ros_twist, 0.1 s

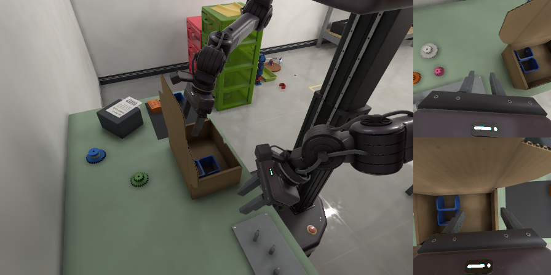R 446 -79 918, 34 1 -94, 3 -100 0, 84. L 425 239 934, 54 -20 -82, -35 -94 0, 36. Base. Camera 612 465 1396, -28 -67 -69, -93 38 0

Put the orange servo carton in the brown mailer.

right_twist: {linear: {x: 0.046, y: -0.244, z: 0.003}, angular: {x: 0.02, y: 0.00, z: 0.04}}
right_gripper: {position: 0.084}
left_twist: {linear: {x: 0.000, y: 0.000, z: 0.000}, angular: {x: 0.00, y: 0.00, z: 0.00}}
left_gripper: {position: 0.036}
cmd_vel: {linear: {x: 0.000, y: 0.000}, angular: {z: 0.00}}
